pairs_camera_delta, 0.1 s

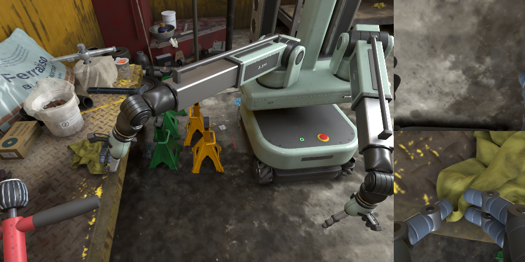R -279 101 724, -52 62 58, -31 -78 55, 12, tips 0 -16 145, 12 13 147, -12 13 147. L 533 328 834, 4 73 68, -100 8 -3, 126, tips 0 75 145, 12 -74 147, -12 -74 147. Camera 1024, -4 -73 -68

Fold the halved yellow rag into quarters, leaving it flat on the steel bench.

R: position x=-1 y=+2 z=+3 rotation rx=+3.4 ry=-2.9 rz=-3.0 grip=-8 thumb thumb_x=+0 thumb_y=+3 thumb_z=+0 index index_x=+0 index_y=-5 index_z=+0 middle middle_x=+0 middle_y=-5 middle_z=+0
